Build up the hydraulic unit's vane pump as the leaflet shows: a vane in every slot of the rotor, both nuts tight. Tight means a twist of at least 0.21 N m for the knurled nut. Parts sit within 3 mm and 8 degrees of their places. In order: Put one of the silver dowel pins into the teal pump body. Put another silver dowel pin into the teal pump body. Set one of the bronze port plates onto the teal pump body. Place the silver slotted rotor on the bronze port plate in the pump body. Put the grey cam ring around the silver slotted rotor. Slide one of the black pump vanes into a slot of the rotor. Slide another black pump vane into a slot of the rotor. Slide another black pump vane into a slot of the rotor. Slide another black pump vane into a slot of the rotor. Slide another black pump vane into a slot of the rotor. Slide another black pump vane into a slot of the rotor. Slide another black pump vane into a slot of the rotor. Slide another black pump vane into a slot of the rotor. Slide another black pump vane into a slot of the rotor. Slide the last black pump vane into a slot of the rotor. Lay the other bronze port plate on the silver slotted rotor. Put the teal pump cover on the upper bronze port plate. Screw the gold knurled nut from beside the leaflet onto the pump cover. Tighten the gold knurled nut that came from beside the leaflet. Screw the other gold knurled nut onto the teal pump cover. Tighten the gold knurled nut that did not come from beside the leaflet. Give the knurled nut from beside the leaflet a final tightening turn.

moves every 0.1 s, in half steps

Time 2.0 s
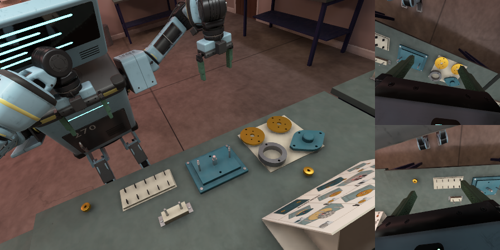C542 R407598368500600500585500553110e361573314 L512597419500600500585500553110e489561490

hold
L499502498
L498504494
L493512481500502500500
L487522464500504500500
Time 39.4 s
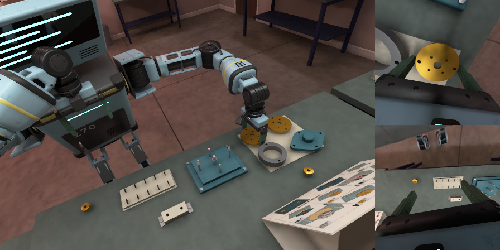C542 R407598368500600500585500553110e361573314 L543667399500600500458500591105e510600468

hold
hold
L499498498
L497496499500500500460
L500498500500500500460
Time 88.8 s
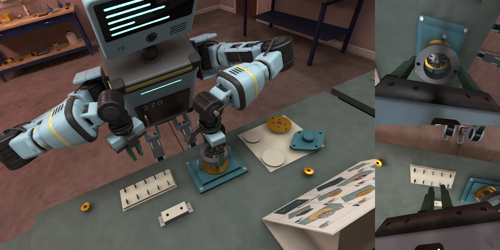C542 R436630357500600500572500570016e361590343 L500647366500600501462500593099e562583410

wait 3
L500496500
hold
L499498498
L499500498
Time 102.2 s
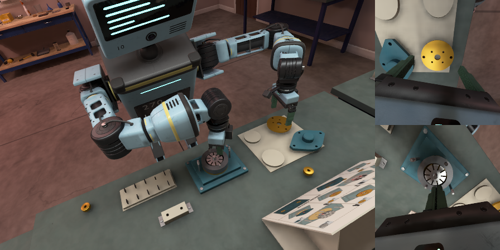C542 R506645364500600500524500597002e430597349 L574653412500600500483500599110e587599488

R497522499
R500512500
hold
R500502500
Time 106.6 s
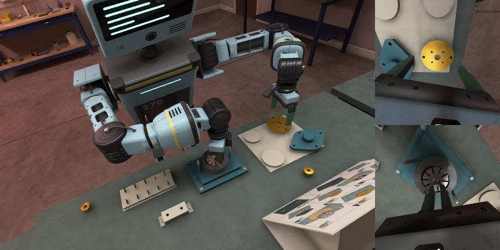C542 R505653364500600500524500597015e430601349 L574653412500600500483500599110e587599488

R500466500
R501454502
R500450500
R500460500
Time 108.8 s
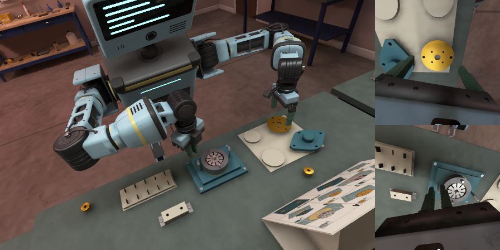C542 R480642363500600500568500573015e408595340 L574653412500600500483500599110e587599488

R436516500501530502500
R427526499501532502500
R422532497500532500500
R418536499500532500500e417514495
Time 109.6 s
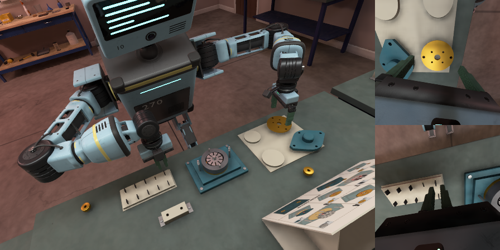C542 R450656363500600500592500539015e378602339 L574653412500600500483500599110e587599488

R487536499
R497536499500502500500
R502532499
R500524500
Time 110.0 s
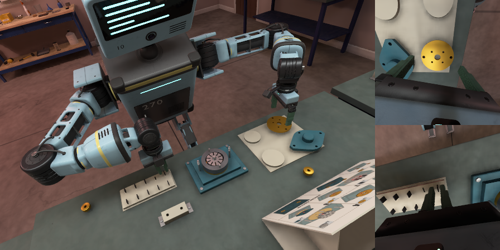C542 R450663363500600500593500538015e376606339 L574653412500600500483500599110e587599488

R500512500
R500504500
R500502500
hold
hold
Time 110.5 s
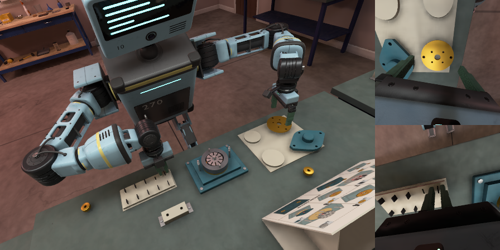C542 R449664363500600500593500538015e376607339 L574653412500600500483500599110e587599488

R502500499500500500494
R502500499500500500485
hold
hold
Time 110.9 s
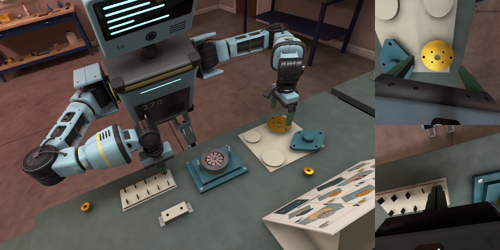C542 R450664363500600500593500538002e376607339 L574653412500600500483500599110e587599488

hold
R500496500
R500492500
R500482500
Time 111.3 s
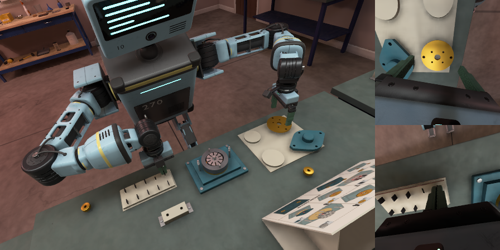C542 R450664363500600500593500538002e376607339 L574653412500600500483500599110e587599488

R501470502
R503454501
R508442499500498500500e512462498
R527442498501494502500e530460495
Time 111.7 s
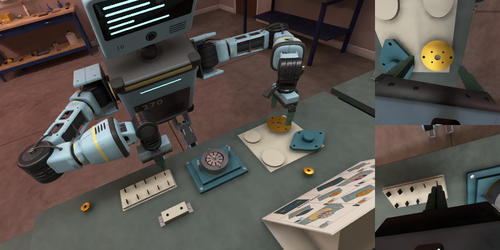C542 R450656363500600500593500538002e377602339 L574653412500600500483500599110e587599488

R548446497501492502500
R571456497500488500500
R585466498500484500500
R591468498500482500500
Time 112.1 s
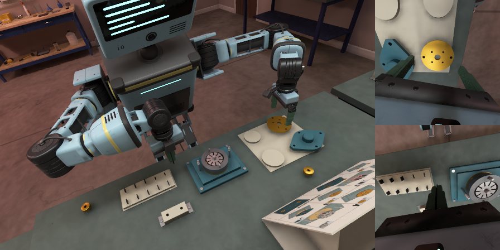C542 R462645362500600500589500545002e392596338 L574653412500600500483500599110e587599488

R588472497499484498500
R588480497499484498500
R588486497499486498500
R591494498499486498500
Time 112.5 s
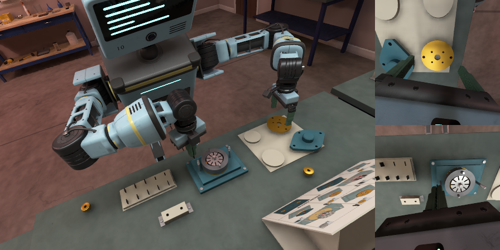C542 R481640362499600501583500556002e410594341 L574653412500600500483500599110e587599488

R587500498499486498500
R576508497499488498500
R563516496499492498500
R539526496497494499500
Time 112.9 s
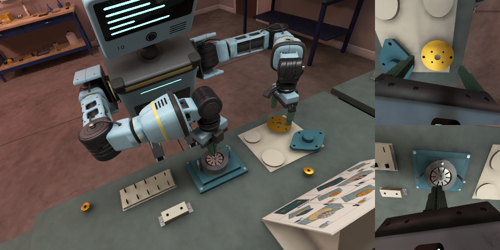C542 R501641361500600501577500563002e425594347 L574653412500600500483500599110e587599488

R518532497
R506534500500500500500
R502532499
R500522500e497504499
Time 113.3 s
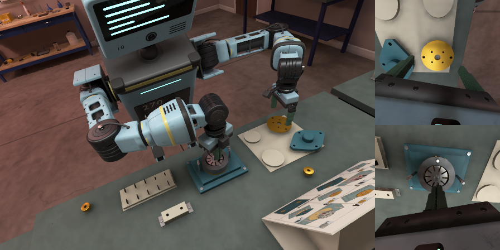C542 R503648361500600500577500564002e428598348 L574653412500600500483500599110e587599488

R498512501
hold
R500502500
hold
hold
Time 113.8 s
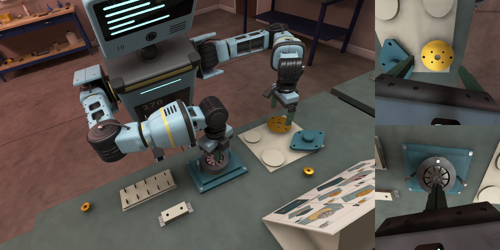C542 R503649361500600500577500564002e427598347 L574653412500600500483500599110e587599488

R503500501
R503502501
R503504501
R502506499
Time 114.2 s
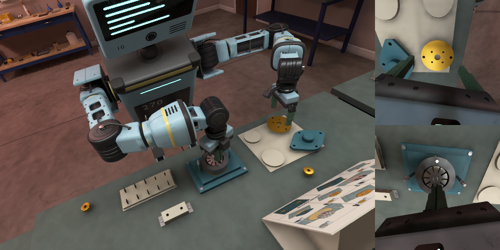C542 R504650361500600500577500564002e428598348 L574653412500600500483500599110e587599488

hold
R500502500
R501500502
hold
R501502502
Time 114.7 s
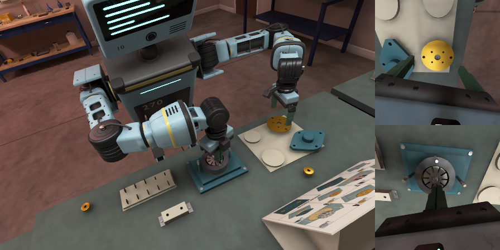C542 R504650361500600500577500564002e428598348 L574653412500600500483500599110e587599488

R500502500
R500502500
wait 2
R500502500
R500506500
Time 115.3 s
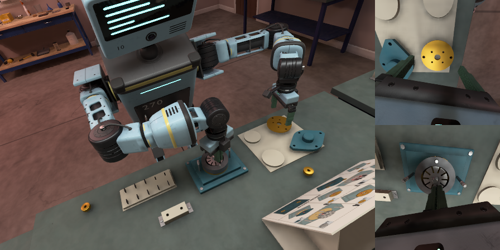C542 R504651361500600500577500564002e428598348 L574653412500600500483500599110e587599488

R500510500
R500510500
R500508500
R500508500500500500514
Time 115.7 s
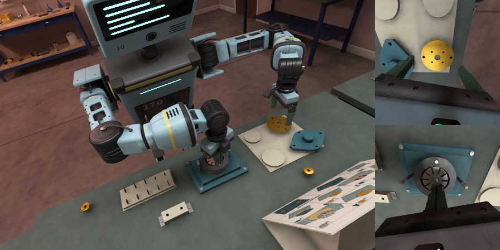C542 R504653361500600500577500564002e428599348 L574653412500600500483500599110e587599488

R500504500500500500512
hold
hold
hold
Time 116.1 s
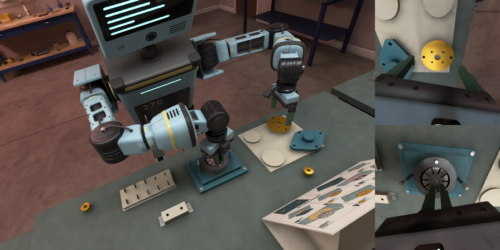C542 R504653361500600500577500564014e428600348 L574653412500600500483500599110e587599488

hold
hold
R499500498500500500504
hold
hold
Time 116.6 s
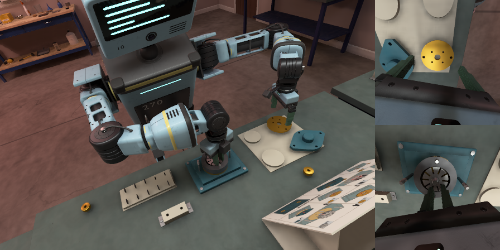C542 R504653361500600500577500564018e428600348 L574653412500600500483500599110e587599488

R500500500500500500497
hold
hold
R500494500
R500486500
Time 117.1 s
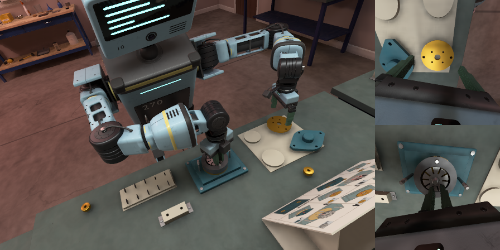C542 R504653361500600500577500564015e428600348 L574653412500600500483500599110e587599488

R501468502
R498454501
R484454497500502500500
R466462494500506500500
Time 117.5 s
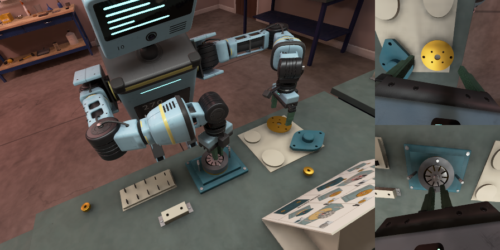C542 R503646361500600500577500564015e427595347 L574653412500600500483500599110e587599488

R442478488500512500500
R422492484500516500500
R412502482500518500500
R410508482500518500500
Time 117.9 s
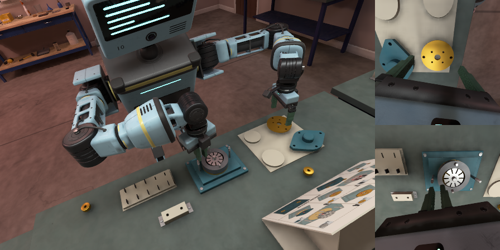C542 R487642358500600500583500555015e412594341 L574653412500600500483500599110e587599488

R410518482501516502500
R411530484503516501500
R413540484503516501500
R416542482500514500500e413518496
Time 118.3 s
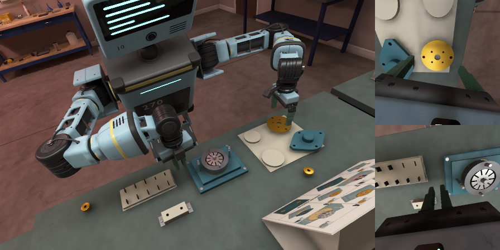C542 R468648354500600500590500544015e392599338 L574653412500600500483500599110e587599488

R426540485500512500500
R439538486501510502500
R463540492501506502500
R484540497
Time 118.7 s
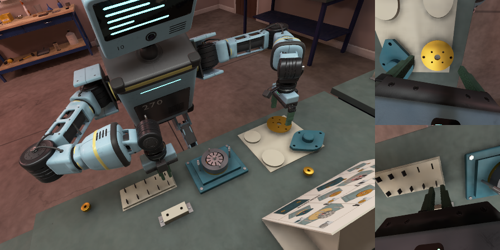C542 R455656352500600500593500538015e379603339 L574653412500600500483500599110e587599488

R496538500
R500534500
R500524500
R500514500
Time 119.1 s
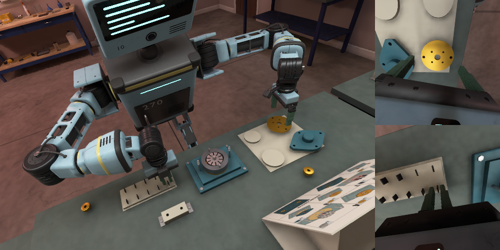C542 R454664352500600500593500538015e378606339 L574653412500600500483500599110e587599488

R500506500
hold
hold
R500500500500500500494
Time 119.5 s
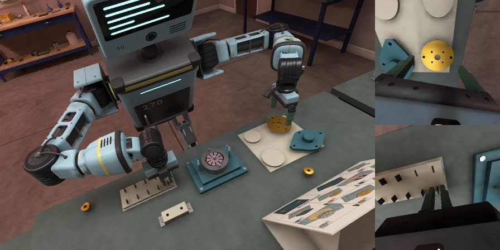C542 R454664352500600500593500538015e378607339 L574653412500600500483500599110e587599488

R502500499
hold
hold
R500500500500500500492
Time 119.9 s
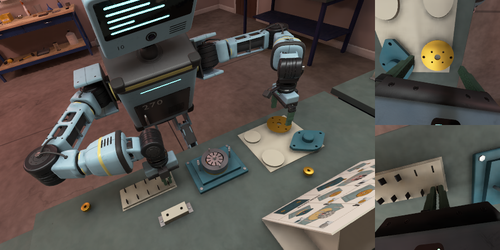C542 R454664351500600500593500538003e378607339 L574653412500600500483500599110e587599488

hold
hold
hold
R500496500
R500492500
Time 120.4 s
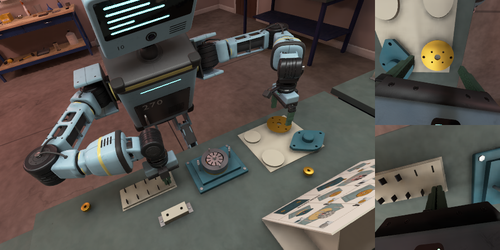C542 R454664351500600500593500538002e378607339 L574653412500600500483500599110e587599488

R500480500
R500468500
R504454500500502500500
R513442501
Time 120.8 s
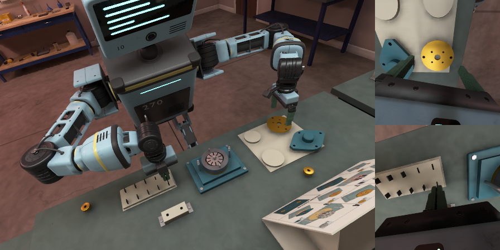C542 R455656351500600500593500537002e379604339 L574653412500600500483500599110e587599488

R534440506500506500500e537462497
R557446511500512500500e561462497
R576452514500516500500
R585458517500516500500
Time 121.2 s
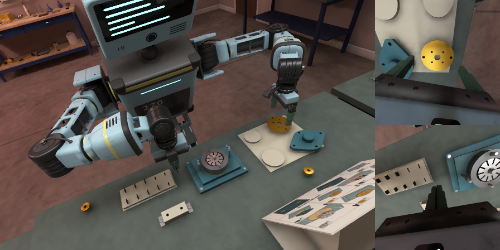C542 R468644354500600500596500528002e391596338 L574653412500600500483500599110e587600488

R590466518500516500500
R590474518500518500500
R589484516499518498500
R587494515499516498500
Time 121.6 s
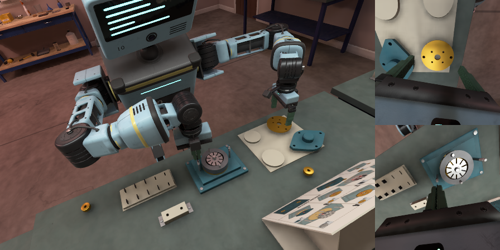C542 R488639358500600501599500516002e410593341 L574653412500600500483500599110e587600488

R578504516499514498500
R564510512500512500500
R541522508500508500500
R520532503499506498500
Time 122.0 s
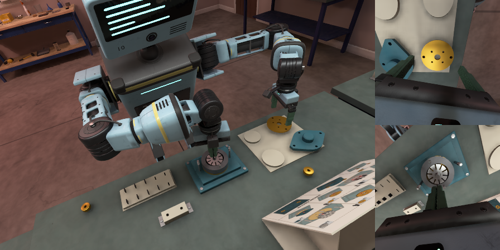C542 R500643360499600501600500508002e424593346 L574653412500600500483500599110e587600488

R506536500
R502532499
R500522500
R500512500
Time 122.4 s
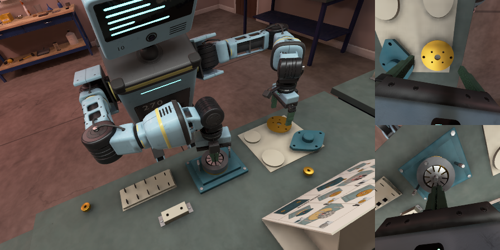C542 R500649360500600500600500507002e424597346 L574653412500600500483500599110e587600488

hold
R498502501
hold
R500500500
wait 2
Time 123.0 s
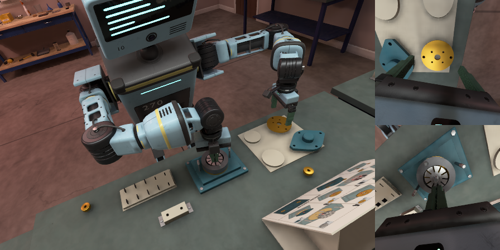C542 R500649360500600500600500507002e424597346 L574653412500600500483500599110e587600488

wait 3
R500502500500498500500
hold
R500502500
R500502500
